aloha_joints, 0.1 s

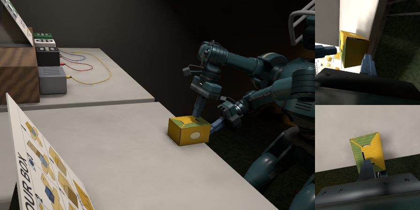R joints 104 15 -89 79 91 -91 -117, 536 -28 97, 22 0 -97, 2 -100 0, 0. L joints 109 2 -115 116 -136 88 34, 465 -34 17, 85 0 -53, -53 -1 -85, 0. Torso joints 256. Base. Camera 1059 760 474, -40 -85 -36, -92 39 9
[1.898, 0.036, -2.012, 2.016, -2.378, 1.530, 0.594, 0.00, 1.821, 0.258, -1.553, 1.371, 1.591, -1.595, -2.046, 0.00, 0.256, 0.000, 0.000, 0.000]

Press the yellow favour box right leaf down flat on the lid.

[1.904, 0.039, -2.005, 2.018, -2.370, 1.531, 0.589, 0.00, 1.834, 0.287, -1.571, 1.432, 1.607, -1.584, -2.014, 0.00, 0.253, 0.000, 0.000, 0.000]
